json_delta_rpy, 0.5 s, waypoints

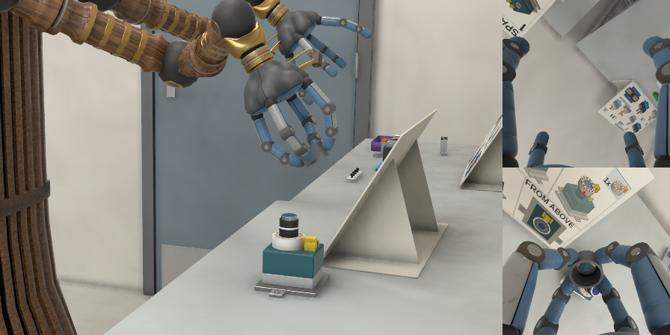R 773 -293 1077, 56 -4 -83, -7 -100 0, 42, tips 0 -30 178, 30 0 178, 0 31 178, -31 0 178. L 707 302 1189, 77 7 -64, -64 -3 -77, 195, tips 0 110 179, 110 0 179, 0 -110 179, -110 0 179. Camera 1080 -1786 1341, -27 94 -19, 96 28 2

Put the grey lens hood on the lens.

{"right": {"position": {"x": -16.3, "y": -100.3, "z": 11.3}, "rotation": {"roll": 2.6, "pitch": 33.6, "yaw": 0.4}, "grip": 0.14, "thumb": {"thumb_x": 0.0, "thumb_y": 7.8, "thumb_z": -3.8}, "index": {"index_x": -11.1, "index_y": 0.0, "index_z": -4.5}, "middle": {"middle_x": -0.1, "middle_y": -11.8, "middle_z": -5.5}, "ring": {"ring_x": 12.4, "ring_y": -0.1, "ring_z": -5.2}}, "left": {"position": {"x": 0.5, "y": -0.3, "z": -0.1}, "thumb": {"thumb_x": 0.0, "thumb_y": 0.1, "thumb_z": 0.0}, "index": {"index_x": 0.1, "index_y": 0.0, "index_z": 0.0}, "middle": {"middle_x": 0.0, "middle_y": -0.1, "middle_z": 0.0}, "ring": {"ring_x": -0.1, "ring_y": 0.0, "ring_z": 0.0}}}
